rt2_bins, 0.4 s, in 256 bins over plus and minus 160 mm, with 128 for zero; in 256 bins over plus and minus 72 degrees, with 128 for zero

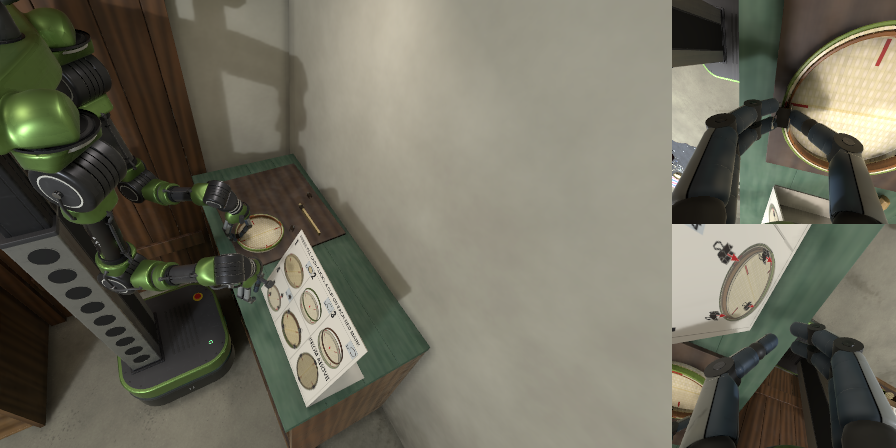R 352 -338 98, 0 -1 -100, -79 -61 0, 13, tips 0 -15 145, 12 15 147, -12 15 147. L 381 -52 58, -14 -1 -99, 99 10 -14, 10, tips 0 13 144, 12 -13 146, -12 -14 146. Base. Camera 253 -890 1035, 38 56 -74, 88 -47 10

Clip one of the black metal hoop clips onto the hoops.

0 128 128 128 128 128 128 228 128 128 128 128 128 128 128 128 128 128 127 118 128 128 128 255 128 128 128 128 128 128 128 128 128 128 128 128
